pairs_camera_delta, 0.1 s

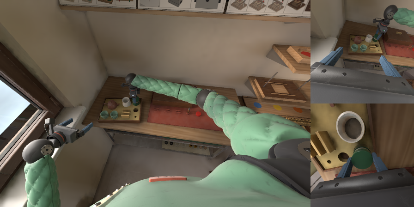R -162 -38 1019, -1 60 80, 2 -80 60, 57. L -395 104 655, 19 -36 91, 98 18 -13, 110. Base. Head -13 52. Camera 869, 0 -61 -79

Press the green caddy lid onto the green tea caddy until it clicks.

R: position x=-1 y=+0 z=+0 grip=-6 | L: position x=+0 y=+0 z=+0 | base forward=+0 left=+0 turn_left=+0.0 | head pan=+0.1 tilt=+0.0
